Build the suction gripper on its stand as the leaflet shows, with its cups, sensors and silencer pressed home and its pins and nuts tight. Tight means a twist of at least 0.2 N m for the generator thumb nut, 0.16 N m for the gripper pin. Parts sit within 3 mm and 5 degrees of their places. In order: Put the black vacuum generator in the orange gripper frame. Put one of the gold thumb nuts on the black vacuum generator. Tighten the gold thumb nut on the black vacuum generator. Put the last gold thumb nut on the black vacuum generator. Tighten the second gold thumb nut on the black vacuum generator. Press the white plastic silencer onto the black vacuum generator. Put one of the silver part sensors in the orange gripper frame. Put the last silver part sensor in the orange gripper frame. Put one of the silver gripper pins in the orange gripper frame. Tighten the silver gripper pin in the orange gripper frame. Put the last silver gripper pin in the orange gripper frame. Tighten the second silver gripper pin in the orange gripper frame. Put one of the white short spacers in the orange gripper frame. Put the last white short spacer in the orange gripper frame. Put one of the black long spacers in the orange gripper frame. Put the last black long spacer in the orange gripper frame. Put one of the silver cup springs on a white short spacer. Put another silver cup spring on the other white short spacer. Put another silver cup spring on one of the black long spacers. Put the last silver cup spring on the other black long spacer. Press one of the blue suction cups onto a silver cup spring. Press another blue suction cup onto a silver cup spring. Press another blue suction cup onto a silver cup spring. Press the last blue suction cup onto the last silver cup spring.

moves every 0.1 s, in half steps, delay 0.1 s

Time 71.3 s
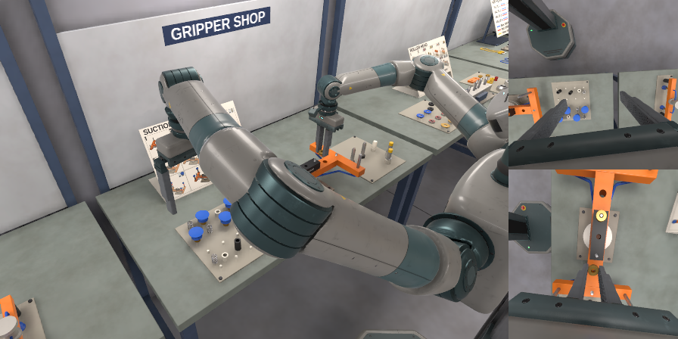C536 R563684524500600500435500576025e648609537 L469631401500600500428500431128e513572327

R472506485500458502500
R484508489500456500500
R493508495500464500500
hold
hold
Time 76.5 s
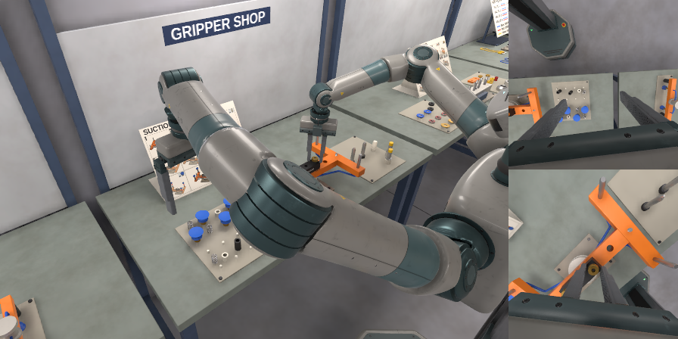C536 R559689522500600500600500495035e641601532 L469631401500600500428500431128e513571327

R504498501500370500500e502528511
R504498501500370500500e502528511
R502498498500370500500e500528510
R502498500500370502500e501528508
R504498499500372500500e501528508
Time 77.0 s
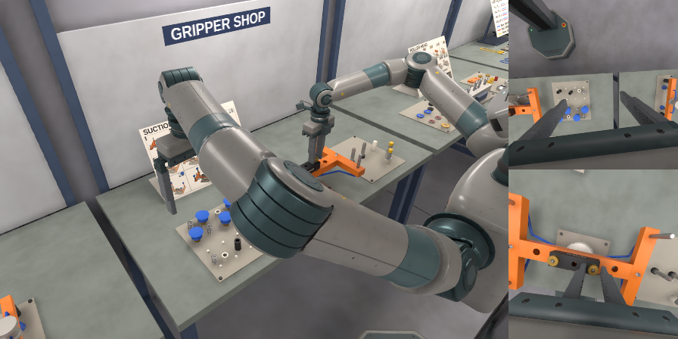C536 R559689522500600500565500576035e642605534 L469631401500600500428500431128e513571327

R504498501500372500500e501526508
R504498499500372500500e499524508
R504500499498370500500e499524506
R502500498500370500500e497524506
R502498500500370500500e495522503
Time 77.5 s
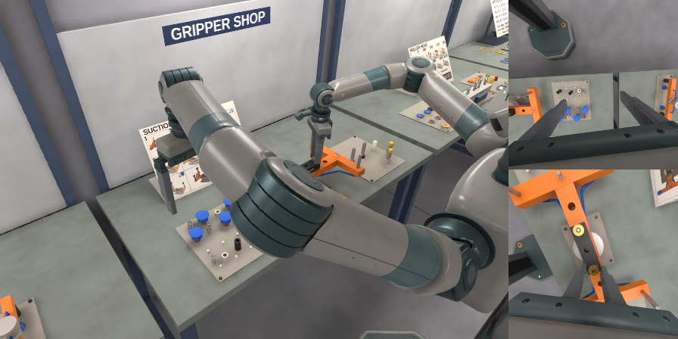C536 R559689522500600500462500593035e643611536 L469631401500600500428500431128e513571327

R502498498500370500500e495522503
R504500501500370500500e497522504
R504498501500370500500e497520504
R504498501500372500500e495520503
R502498498500372500500e495520503
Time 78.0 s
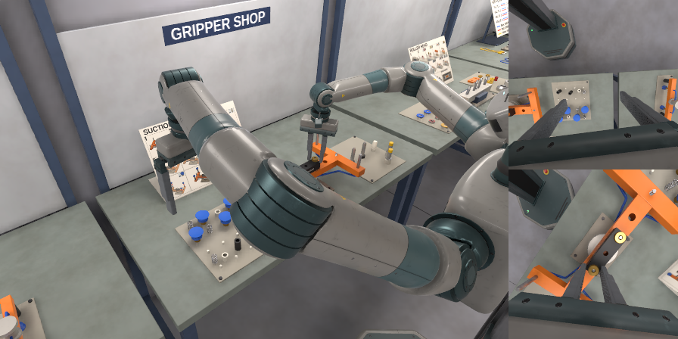C536 R559689522500600500402500518035e643615537 L469631401500600500428500431128e513571327

R502498500500370500500e493518503
R502498500500370500500e494516501
R504498501500370500500e496516501
R504498501500372500500e496516501
R502496500500378500500
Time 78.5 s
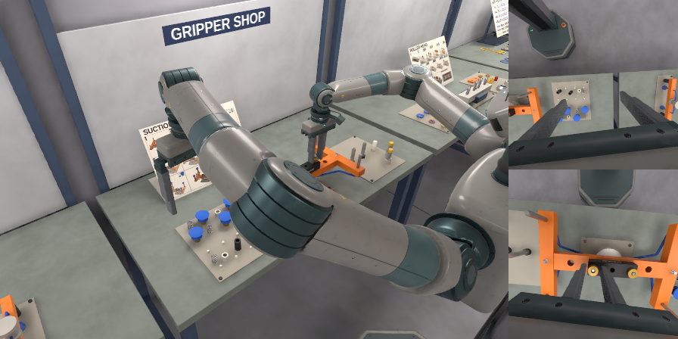C536 R559689522500600500425500434035e643618538 L469631401500600500428500431128e513571327

R502498500500416500500
R504500501500456500500
hold
R504498499500498500465
R502498498
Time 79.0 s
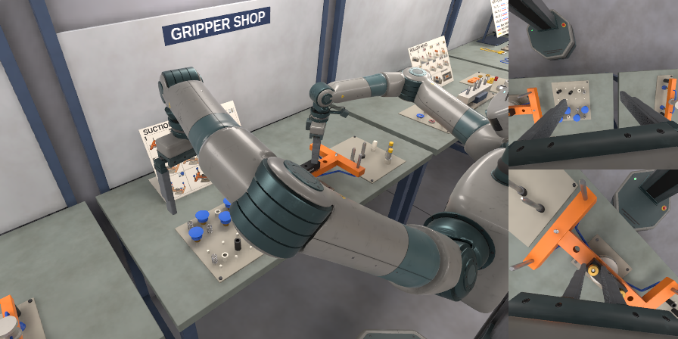C536 R559689522500600500473500404035e643620538 L469631401500600500428500431128e513571327

hold
hold
R502498500500508500500
R502498500500546500500
R502498500500590500500
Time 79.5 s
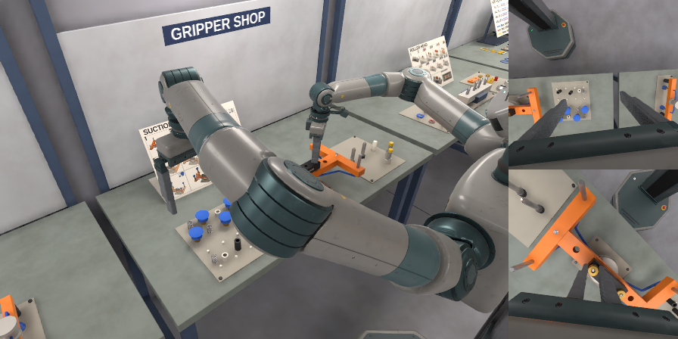C536 R559689522501600500470500405025e643620538 L469631401500600500428500431128e513571327

R502498500502620500500e499488496
R502498500502632500500e497484495
R502498500502634500500e497484495
R502498500500636500500e497484495
R502498500500636500500
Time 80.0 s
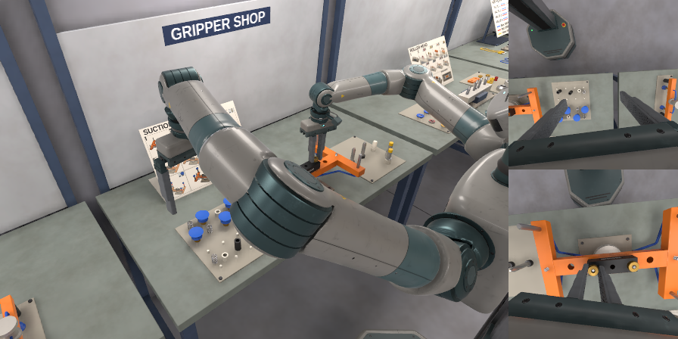C536 R559689522500600500406500467025e643617538 L469631401500600500428500431128e513571327

R502498500500636500500
R502498500502634500500
R504498501502634500500
R504498501500634500500e497480495
R504498501500636500500
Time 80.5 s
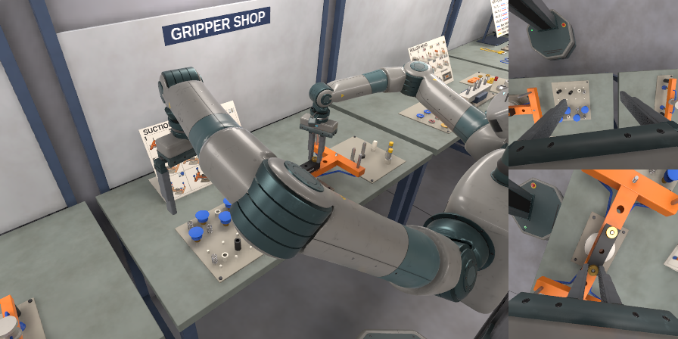C536 R559689522500600500431500572025e643613537 L469631401500600500428500431128e513571327

R504498501500636500500
R504498501500634500500
R504498501500634500500e494480491
R504498501500634500500
R504498501500636500500
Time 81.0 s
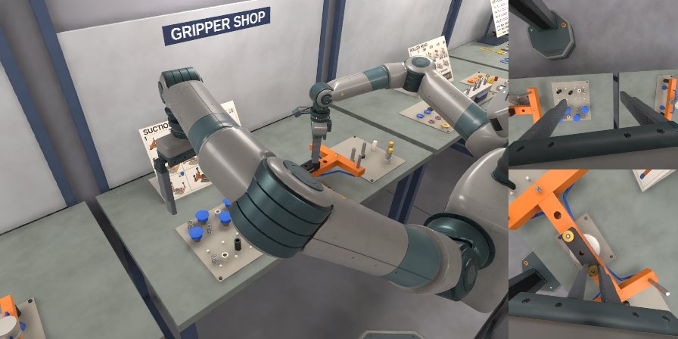C536 R559689522500600500517501598025e643609536 L469631401500600500428500431128e513571327

R504498501500636500500
R504498499500636498500e490474488
R504498499500634498500
R504498499500634500500
R504498499500634500500
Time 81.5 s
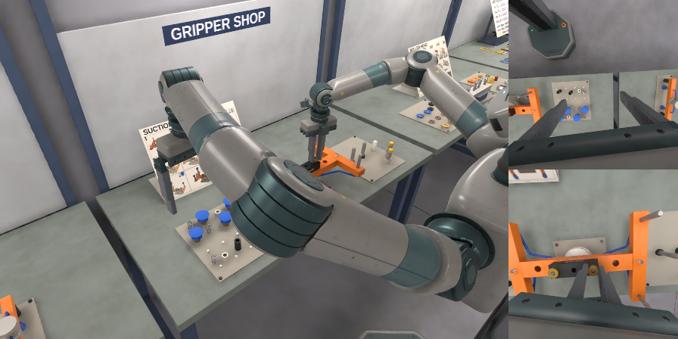C536 R559689522500600500594500534025e642603534 L469631401500600500428500431128e513571327

R504498499500636500500
R504498499500636498500e485470481
R502498498500634498500e483468479
R502498498500626500500
R502498498500588500500
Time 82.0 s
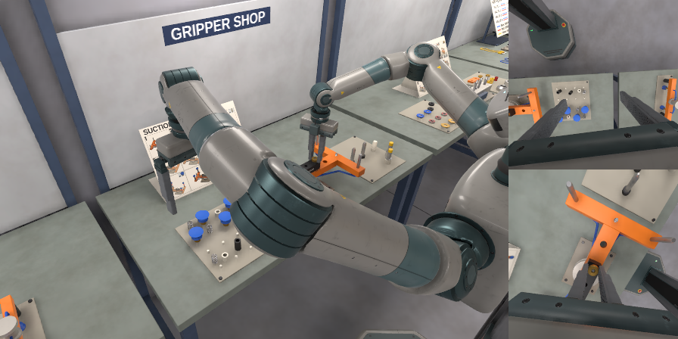C536 R559689522500600500577500436025e641597530 L469631401500600500428500431128e513571327

R502498500500546500500
hold
hold
hold
R500498498500454500515
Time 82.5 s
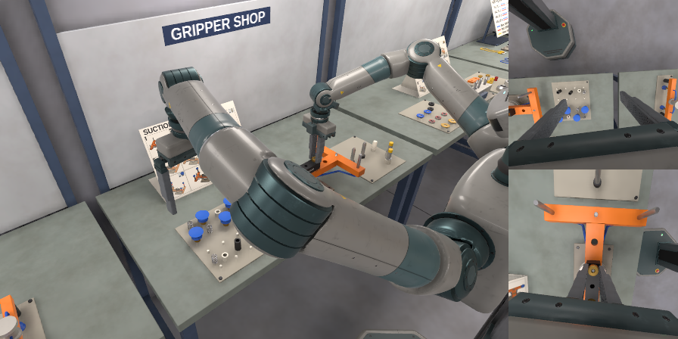C536 R559689522500600500555500417025e640594529 L469631401500600500428500431128e513571327

R500498498500406500510
R502498500500374500500
R504500501500368500500
R504500501500366500500e503532515
R504500499500366500500e502530513
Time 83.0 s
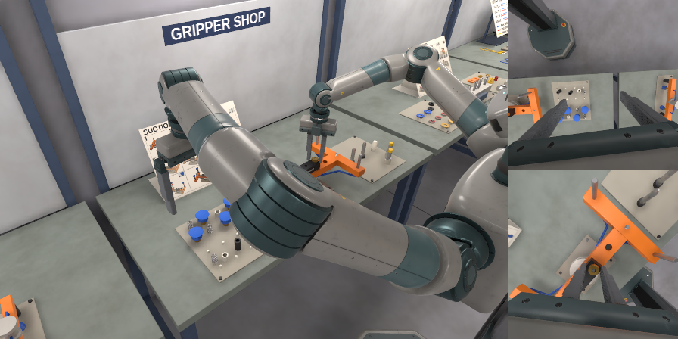C536 R559689522500600500599500487035e641600532 L469631401500600500428500431128e513571327

R504498499500364500500e502528511
R502498498500364500500e502530511
R504500499500364500500e502530511
R504500501500366500500e500530510
R504498501498366500500e500528510
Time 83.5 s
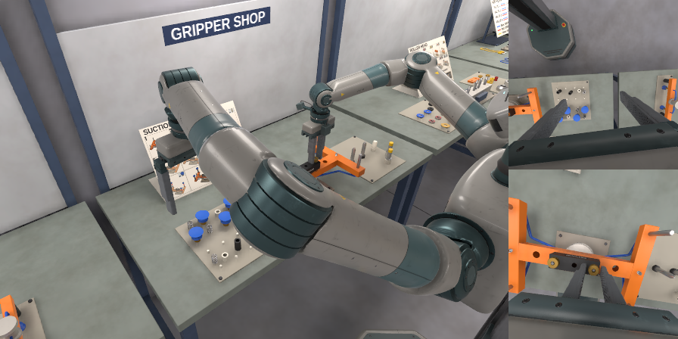C536 R559689522500600501568500573035e642605534 L469631401500600500428500431128e513571327

R502498500498366500500e499528508
R502498500500366500500e499526508
R504500499500366502500e499526506
R504498501500366500500e499524506
R504498501500364500500e497524506
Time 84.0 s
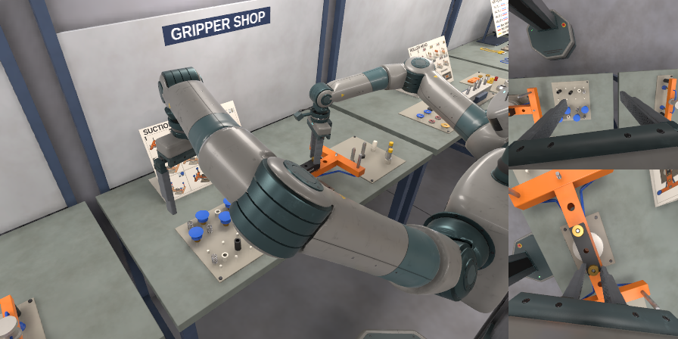C536 R559689522500600500472500596035e643610536 L469631401500600500428500431128e513571327

R502498500500364500500e495522503
R502500500500364500500e495522503
R502498498500366500500e495522503
R502498498500366500500e495520503
R504498499500366500500e495520503
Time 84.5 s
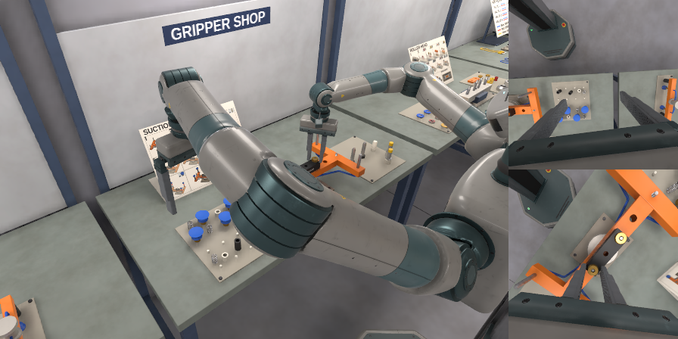C536 R559689522500600500401500514035e643615537 L469631401500600500428500431128e513571327

R504498501500366500500e496518501
R504498499500366500500e496518501
R504498499500364500500e496518501
R504498499500364500500e496516501
R502498500500372500500e494514501
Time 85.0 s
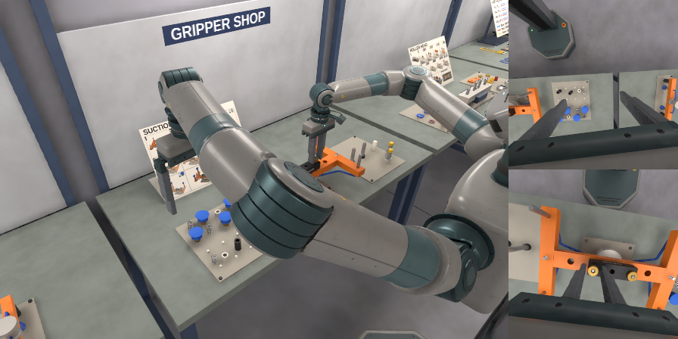C536 R559689522500600500438500421035e643619538 L469631401500600500428500431128e513572327

R504500501500412500500
R504500501500456500500
hold
R502498500500498500465
hold
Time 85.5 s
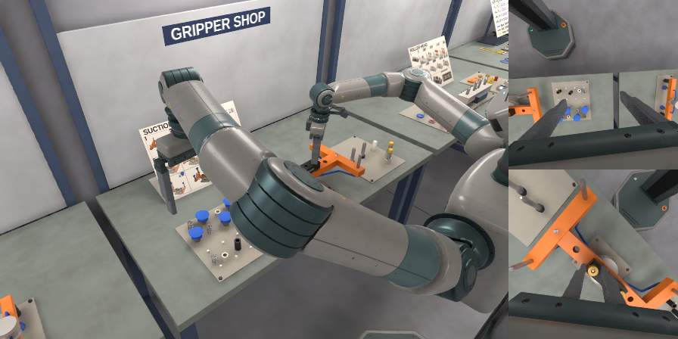C536 R559689522500600500473500404035e643620538 L469631401500600500428500431128e513571327

hold
hold
R502498498500508500500
R502498498500546500500
R502498498500590500500
R502498498500620500500
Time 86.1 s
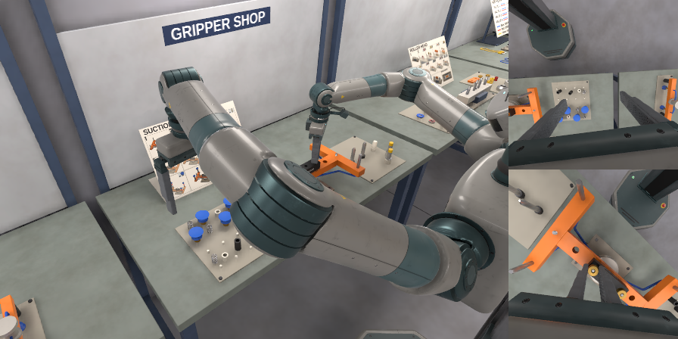C536 R559689522500600500465500406025e643620538 L469631401500600500428500431128e513571327

R502498498500632500500e495486495
R502498500500634500500e495484495
R502498500500636500500e495484495
R502498498500636500500e495486495
R502498498500634500500e495486495
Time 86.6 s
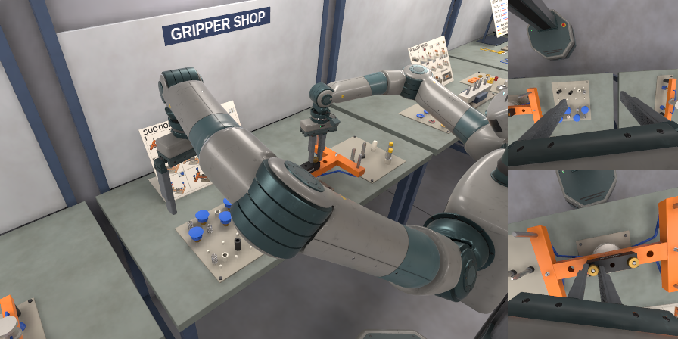C536 R559689522500600499403500477025e643617538 L469631401500600500428500431128e513571327

R504498499500634500500e495486495
R504498499500634500500e495486495
R504498499500636500500e495484495
R504498499500636500500e493484495
R504498499500634500500e493482493
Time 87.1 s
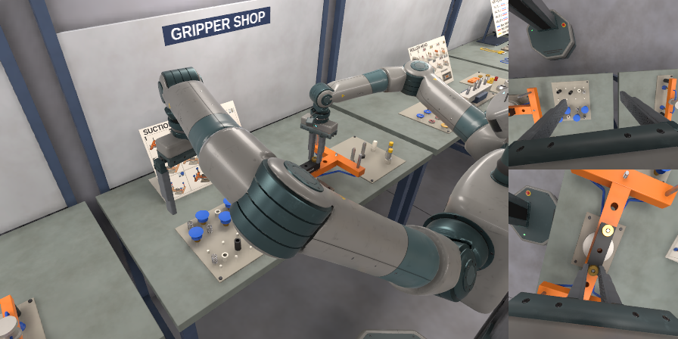C536 R559689522500600500431500572025e643613537 L469631401500600500428500431128e513571327

R504498499500634500500
R504498499500634500500
R504498499500636500500
R504498499500636500500e493478493
R504498499500636500500e492476490
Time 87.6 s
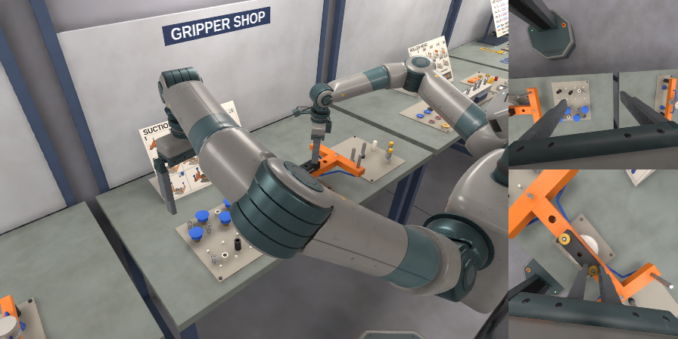C536 R559690522500600500538500593025e643607535 L469631401500600500428500431128e513571327

R505498497500634500500e492476490
R505498497500634500500e492478488
R505498497498634500500e492478488
R504498499498634500500e490476486
R504498499500634500500
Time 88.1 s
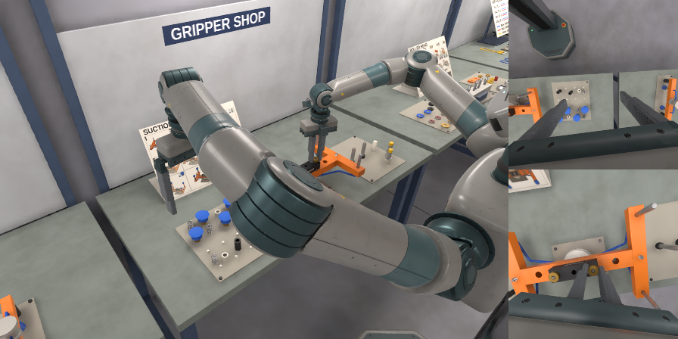C536 R559690522500600501597500524025e642603533 L469631401500600500428500431128e513571327

R504498499500636500500
R504498499500636500500
R504498499500628500500
R504498499500588500500
R502498498500544500500
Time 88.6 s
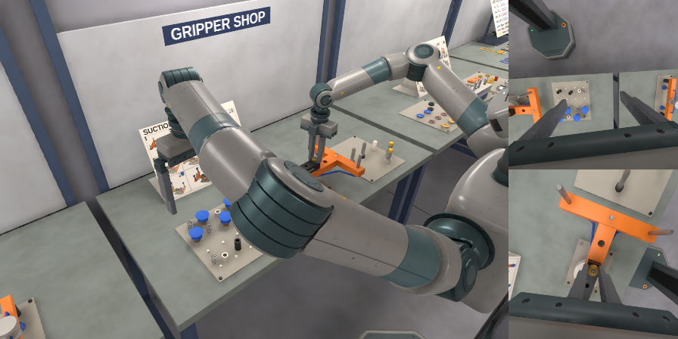C536 R559690522500600500571500429025e641596530 L469631401500600500428500431128e513571327

hold
hold
hold
R504498499500454500514
R504498501500408500510
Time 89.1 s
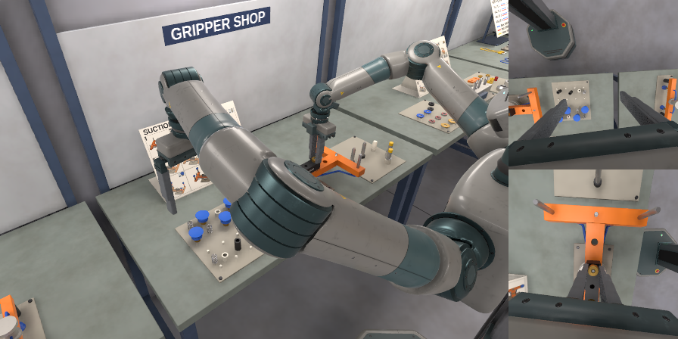C536 R559690522500600500556500417025e640595529 L469631401500600500428500431128e513571327

R504498501500376500500e503530515
R502498502500368500500e501530514
R502500500500366500500e502530513
R502500500500364502500e502532513
R504500501500364500500
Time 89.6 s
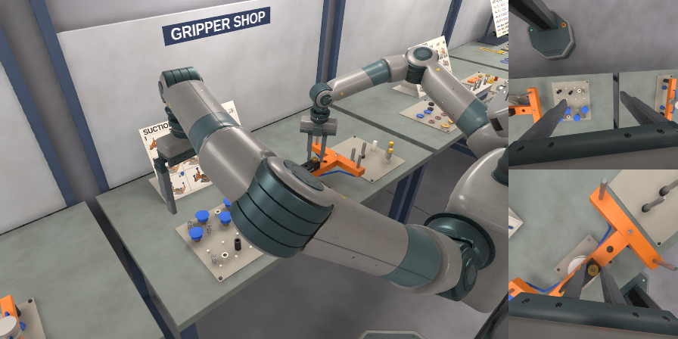C536 R559690522500600500600500498035e641602533 L469631401500600500428500431128e513571327

R502496500500364500500
R502498498500366500500
R502498498500366502500
R502498498500366500500
R502498500500366500500e499522506
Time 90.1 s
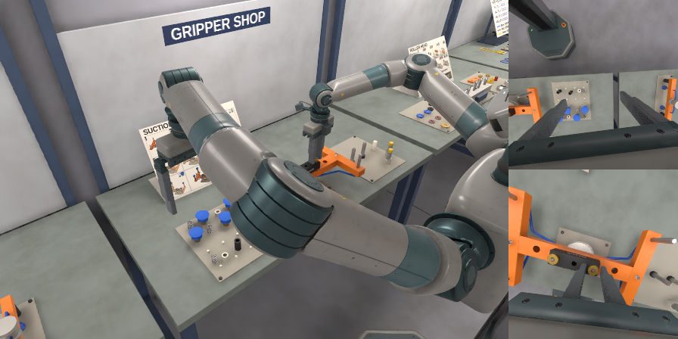C536 R559690522500600500552500585035e643608535 L469631401500600500428500431128e513571327

R502498500500366500500e497520506
R502498500500364500500e497522506
R502498498500364500500e497524506
R504500499500366500500e497524504
R504500499500366500500e497522504
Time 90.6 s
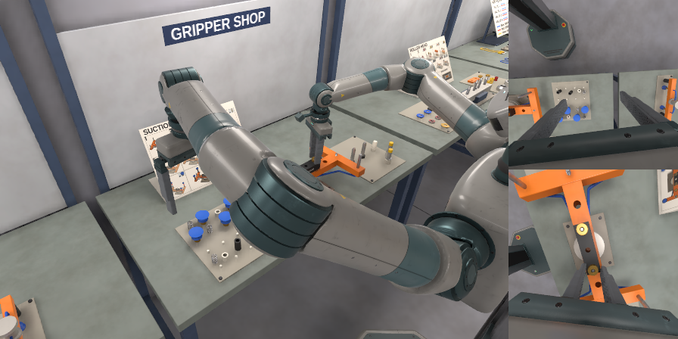C536 R559689522500600500452500588035e643612537 L469631401500600500428500431128e513571327

R504500501500366500500e497522504
R502498500498364500500e495520503
R502500500498364500500
R502498500500366500500
R504498501500366500500
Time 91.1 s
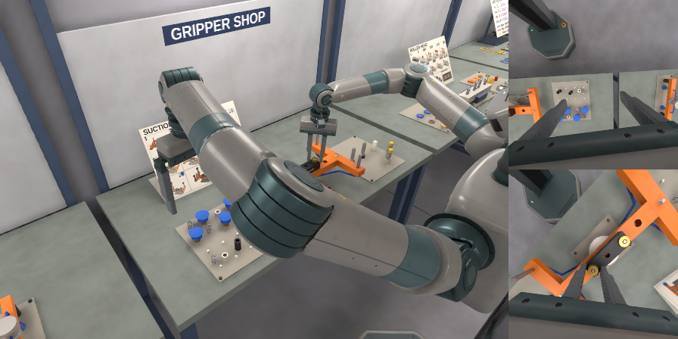C536 R559690522500600499401500514035e643616537 L469631401500600500428500431128e513571327

R504498501500366500500
R504498501500366500500e496512501
R502498500500364500500e496510499
R504498501500372500500e496510499
R504500499500412500500
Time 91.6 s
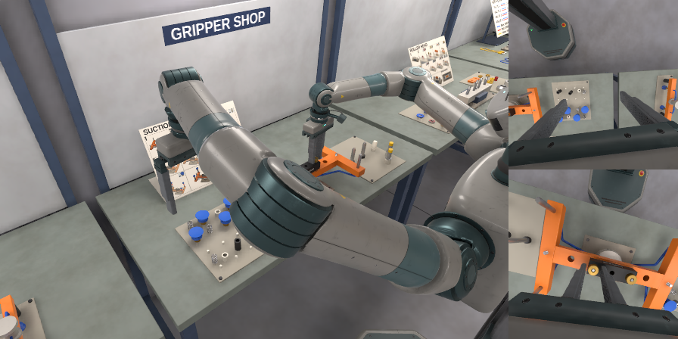C536 R559689522500600500438500422035e643619538 L469631401500600500428500431128e513571327

R504498501500456500500
hold
R504498501500498500465
hold
R502498498
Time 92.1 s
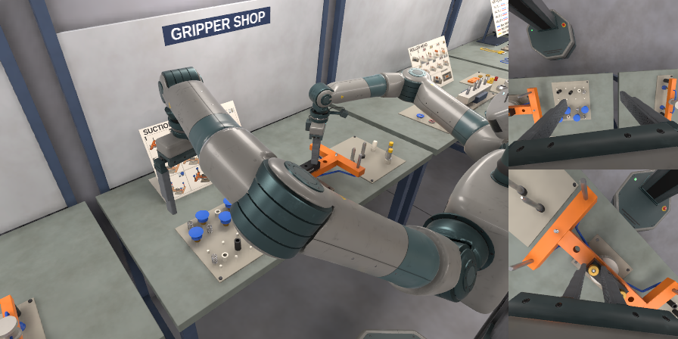C536 R559690522501600499473500404025e643620538 L469631401500600500428500431128e513572327

hold
R502498500502508502500
R502498500502546500500
R502498500502590500500
R502498500500620500500
